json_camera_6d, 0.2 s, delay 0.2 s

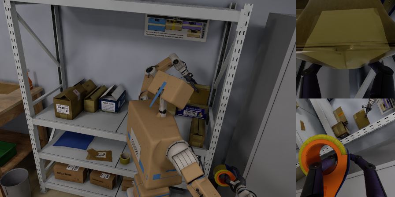R 468 416 1234, -6 -35 94, 56 -79 -25, 20, tips 0 -23 146, 0 13 146. L 386 -81 1680, 64 74 20, 21 -41 89, 97, tips 0 58 146, 0 -55 147. Base. Camera 976, 7 -90 -43
{"right": {"position": [0.468, 0.416, 1.234], "rotation": [-0.824, -0.513, -0.241, 0.564, -0.786, -0.254], "gripper": 0.020, "thumb": [0.000, -0.023, 0.146], "index": [0.000, 0.013, 0.146]}, "left": {"position": [0.386, -0.081, 1.680], "rotation": [-0.740, 0.527, 0.418, 0.207, -0.412, 0.887], "gripper": 0.097, "thumb": [0.000, 0.058, 0.146], "index": [0.000, -0.055, 0.147]}, "base": [0.000, 0.000, 0.000]}

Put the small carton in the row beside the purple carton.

{"right": {"position": [0.468, 0.416, 1.233], "rotation": [-0.824, -0.513, -0.241, 0.564, -0.786, -0.255], "gripper": 0.005, "thumb": [0.000, 0.005, 0.133], "index": [0.000, -0.022, 0.126]}, "left": {"position": [0.399, -0.027, 1.725], "rotation": [-0.746, 0.521, 0.414, 0.207, -0.410, 0.888], "gripper": 0.082, "thumb": [0.000, 0.043, 0.147], "index": [0.000, -0.031, 0.147]}, "base": [0.000, 0.000, 0.000]}
